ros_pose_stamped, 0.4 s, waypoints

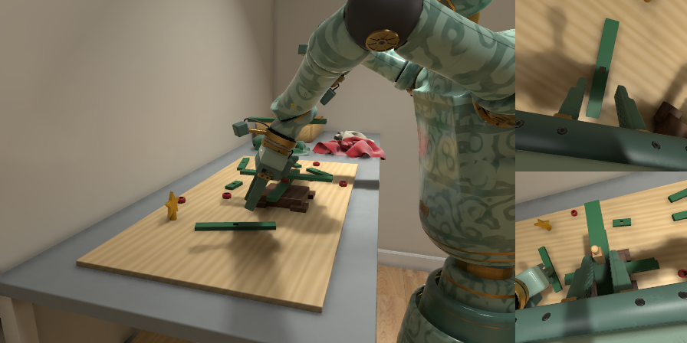R 492 -22 234, 67 -14 -73, -19 -98 1, 23. L 564 158 76, 41 6 -91, 14 -99 0, 40. Base. Camera 467 888 341, 11 -96 -26, -99 -11 0
right_pose: {position: {x: 0.4922, y: -0.0217, z: 0.2338}, orientation: {x: 0.927, y: -0.089, z: 0.363, w: 0.041}}
right_gripper: {position: 0.0231}
left_pose: {position: {x: 0.5636, y: 0.1584, z: 0.0762}, orientation: {x: -0.975, y: -0.068, z: -0.211, w: 0.016}}
left_gripper: {position: 0.0404}
base: {forward: 0.0000, left: 0.0000, turn_left: 0.000}

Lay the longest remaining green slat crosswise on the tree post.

right_pose: {position: {x: 0.4903, y: -0.0222, z: 0.1534}, orientation: {x: 0.926, y: -0.088, z: 0.364, w: 0.039}}
right_gripper: {position: 0.0001}
left_pose: {position: {x: 0.5636, y: 0.1584, z: 0.0760}, orientation: {x: -0.975, y: -0.068, z: -0.211, w: 0.016}}
base: {forward: 0.0000, left: -0.0001, turn_left: 0.000}
